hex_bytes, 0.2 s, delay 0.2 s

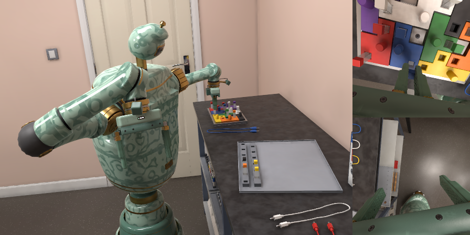R -113 402 850, 11 95 -29, -93 -1 -37, 110. L 162 639 1953, -1 100 0, 6 0 -100, 12. Base. Camera 702, -3 33 94, 100 9 0

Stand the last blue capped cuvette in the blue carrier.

800800800800800800000800800800800800800FFF800800800
